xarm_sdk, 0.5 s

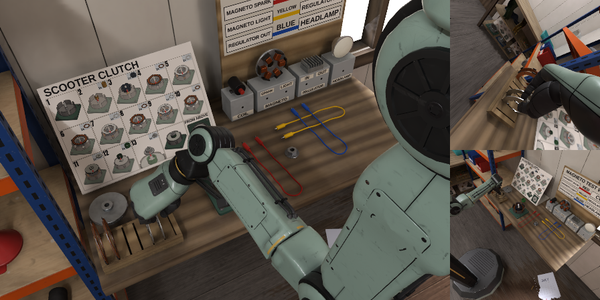R 558 61 105, 34 -7 -94, 24 97 1, 1, tips 19 41 149, 21 71 150, 7 52 90, -13 48 79. Camera 29 248 856, 56 -41 -72, -64 -76 -6
arm.set_servo_cartesian([557.6, 60.9, 105.3, 179.2, 20.5, 165.6])
arm.set_gripper_position(7)
arm.move_thumb(19.5, 41.4, 148.8)
arm.move_index(21.4, 70.5, 149.8)
arm.move_middle(7.5, 52.2, 90.0)
arm.move_ring(-13.5, 48.2, 79.3)

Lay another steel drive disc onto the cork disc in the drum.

arm.set_servo_cartesian([558.5, 61.4, 104.2, 179.2, 20.7, 165.5])
arm.set_gripper_position(0)
arm.move_thumb(19.5, 47.4, 148.8)
arm.move_index(21.4, 66.6, 150.8)
arm.move_middle(7.4, 52.1, 90.0)
arm.move_ring(-13.5, 48.2, 79.4)
